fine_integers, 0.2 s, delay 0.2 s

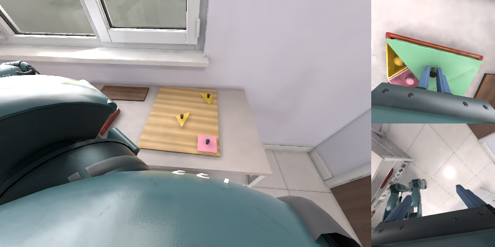R 287 -385 310, 0 0 -100, 0 -100 0, 110. L 53 781 73, -1 1 -100, 88 47 0, 17. Base. Head 40 50. Camera 88 50 525, 49 41 -77, 64 -77 0
28732,-38512,30957,31414,-2,-5,11000,5306,78144,7333,-16113,-26871,-25,1663,0,0,0,6972,8724

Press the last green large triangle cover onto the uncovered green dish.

28741,-38517,30959,31417,-1,-1,11000,5325,78033,7134,-16111,-26871,-30,0,-13,14,0,6966,8723
